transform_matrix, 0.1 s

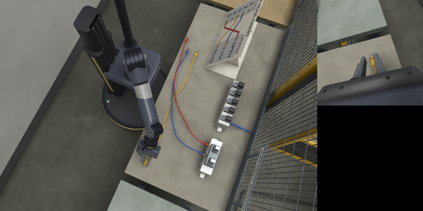R 366 -497 913, 3 -64 -76, -100 -6 1, 22. Base. Camera 502 -540 2292, -14 24 -96, 91 41 -3
matrix: 0.047 -0.998 0.032 0.366 -0.764 -0.056 -0.643 -0.497 0.644 0.005 -0.765 0.913; gripper: 0.022
base: 0.000 0.000 0.000

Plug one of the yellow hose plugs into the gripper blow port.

matrix: 0.007 -1.000 -0.002 0.366 -0.765 -0.004 -0.644 -0.494 0.644 0.006 -0.765 0.888
